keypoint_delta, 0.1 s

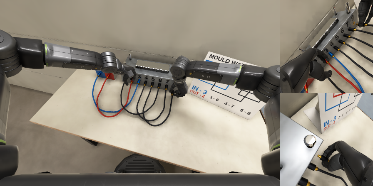R 205 538 420, -37 91 19, 88 40 -23, 13, tips 15 32 124, 23 60 126, 6 61 125, -10 43 56, -22 42 51. L -62 485 463, 0 100 0, -56 0 -83, 34, tips 15 -22 124, 24 -71 126, 6 -71 125, -10 -40 66, -21 -39 60. Base. Head 0 52. Camera 591, 0 79 61, 100 0 0

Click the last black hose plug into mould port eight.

R501501502511505499488494504t503522492i499489496m500490495r500500500l501500500 L500500500498500496503500503t500500500i500500500r500500500l500500500 B500500500
